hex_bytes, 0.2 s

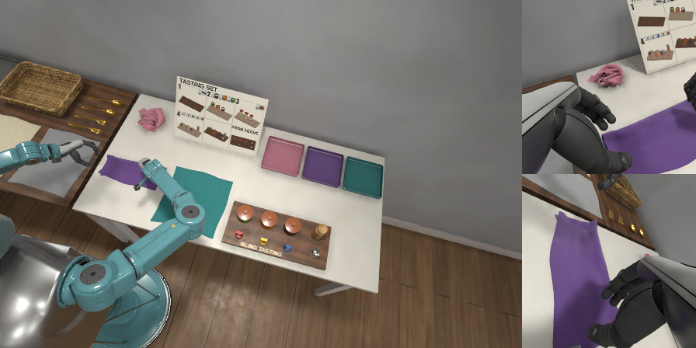R -378 1176 577, 0 100 1, -58 -1 81, 39, tips 15 20 124, 21 74 125, 4 74 125. L -599 1108 608, 49 86 -11, -22 0 -98, 45, tips 15 -17 124, 21 -77 126, 4 -77 126. Base. Camera 2051, 9 89 46, 100 -10 0

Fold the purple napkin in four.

8477E280D8077F565197980080080080080080080080080083086379E7FD90E7FD83B7FA80C8008017F18008007EE801800800800
